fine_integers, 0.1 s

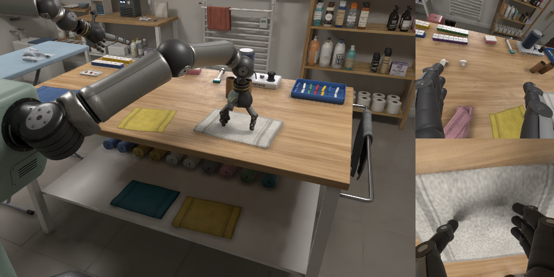R 668 -514 877, 10 5 -99, 6 100 5, 90, tips 0 -55 145, 23 53 147, 0 53 147, -23 53 147. L 738 74 1111, 81 -20 -55, -10 -97 20, 126, tips 0 76 145, 23 -74 147, 0 -74 147, -23 -74 147. Camera -398 -818 1466, 80 32 -51, 37 -93 -1
66762,-51407,87716,958,30411,749,8960,0,-5457,14510,2303,5273,14659,0,5273,14659,-2303,5273,14659,73788,7441,111065,25811,-16,13580,12610,0,7575,14486,2303,-7409,14653,0,-7409,14653,-2303,-7409,14653

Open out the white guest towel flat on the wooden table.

66784,-51471,87115,951,30411,743,9034,0,-5494,14504,2303,5366,14657,0,5366,14657,-2303,5366,14657,73782,7444,111050,25809,-8,13574,12610,0,7575,14485,2303,-7409,14653,0,-7409,14653,-2303,-7409,14653
